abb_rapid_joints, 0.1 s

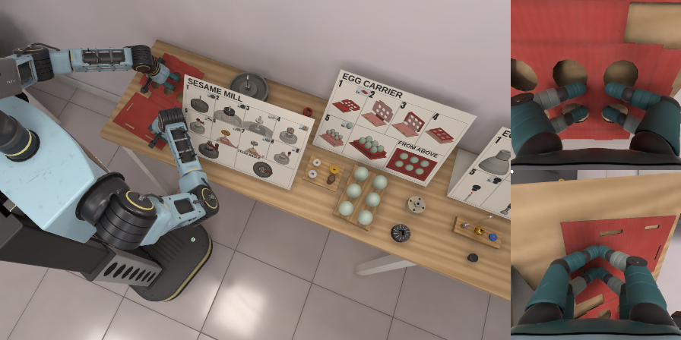R joints 26 11 -66 84 44 -66 -41, 350 89 15, -5 43 -90, -12 90 43, 0, tips 19 -1 129, 19 8 131, -19 7 130, -19 -3 128. L joints 36 37 -61 83 37 -67 -39, 518 219 17, 27 4 -96, -14 99 0, 21, tips 19 18 110, 19 -19 109, -19 -18 109, -19 17 109. Torso joints 861. Base. Camera 116 -529 1235, 26 20 -95, 62 -78 0
T_ROB_R: MoveAbsJ [26.1,10.6,-65.6,84.0,44.1,-66.3,-40.9], vmax, fine, tool0;
T_ROB_R: g_MoveTo 0.0;
T_ROB_R: Set_thumb [18.6,-1.4,128.8];
T_ROB_R: Set_index [18.6,7.7,130.7];
T_ROB_R: Set_middle [-18.6,6.5,130.2];
T_ROB_R: Set_ring [-18.6,-2.5,128.5];
T_ROB_L: MoveAbsJ [35.5,36.5,-61.0,82.6,36.7,-66.7,-38.6], vmax, fine, tool0;
T_ROB_L: g_MoveTo 21.3;
T_ROB_L: Set_thumb [18.6,18.0,109.5];
T_ROB_L: Set_index [18.6,-19.5,109.2];
T_ROB_L: Set_middle [-18.6,-18.4,109.4];
T_ROB_L: Set_ring [-18.6,17.0,109.2];
Set_torso [861.1];
Set_base [0.0,0.0,0.0];

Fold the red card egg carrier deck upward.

T_ROB_R: MoveAbsJ [26.0,10.3,-65.9,83.1,43.9,-66.0,-41.1], vmax, fine, tool0;
T_ROB_R: Set_thumb [18.6,20.3,114.7];
T_ROB_R: Set_index [18.6,-28.5,104.6];
T_ROB_R: Set_middle [-18.6,-28.5,104.2];
T_ROB_R: Set_ring [-18.6,27.8,105.4];
T_ROB_L: MoveAbsJ [32.1,40.2,-61.4,90.7,27.7,-63.9,-31.2], vmax, fine, tool0;
T_ROB_L: g_MoveTo 6.3;
T_ROB_L: Set_thumb [18.6,12.0,105.5];
T_ROB_L: Set_index [18.6,-10.5,105.3];
T_ROB_L: Set_middle [-18.6,-8.4,104.4];
T_ROB_L: Set_ring [-18.6,8.0,102.3];
Set_base [0.0,0.1,0.0];
